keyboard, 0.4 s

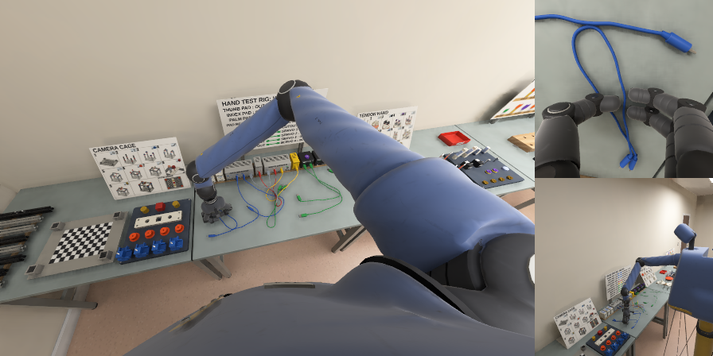R -256 877 419, 0 100 0, -90 0 -43, 10, tips 0 -16 157, 15 16 159, -15 16 159. Base. Head -12 52. Camera 882, 0 79 61, 100 0 0

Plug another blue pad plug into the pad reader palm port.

> a1 f1 x1 thumb 0 -4 4 index 0 3 3 middle 0 2 3
